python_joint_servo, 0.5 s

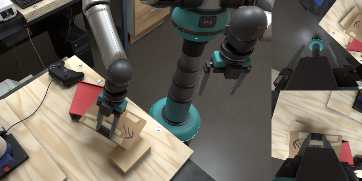R joints -46 131 22 96 94 -54 65, 466 -381 123, 25 -25 -94, -50 -86 10, 39. L joints 98 3 -69 70 91 -113 69, 424 -51 270, 0 0 -100, 0 -100 0, 80. Torso joints 354. Camera 808 -286 782, -60 1 -80, 2 100 0
right.servo_j([-0.795, 2.289, 0.387, 1.681, 1.648, -0.940, 1.131])
right.gripper.move(0.039)
left.servo_j([1.711, 0.056, -1.200, 1.226, 1.581, -1.974, 1.201])
left.gripper.move(0.080)
torso.move(0.354)

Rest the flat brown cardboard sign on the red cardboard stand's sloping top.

right.servo_j([-0.287, 1.953, -0.041, 2.011, 1.306, -1.014, 0.846])
right.gripper.move(0.029)
left.servo_j([1.710, 0.056, -1.200, 1.228, 1.580, -1.973, 1.202])
